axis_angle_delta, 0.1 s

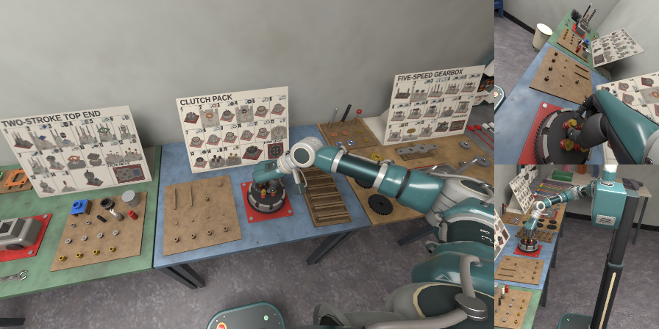R 467 -142 905, 0 -2 -100, 30 96 -1, 9, tips 15 30 124, 15 64 125, 7 43 71, -10 40 63, -22 40 58. Base. Head -11 53. Camera 125 -19 1527, 59 -11 -80, -19 -98 0

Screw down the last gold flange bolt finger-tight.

position: 0.0 0.1 0.0; rotation: 0.02 0.02 1.00 23.0; gripper: 0.8; thumb: 0.0 0.0 -0.1; index: 0.1 -0.1 0.0; middle: 0.0 0.0 0.2; ring: 0.0 0.0 0.2; little: 0.0 0.0 0.0
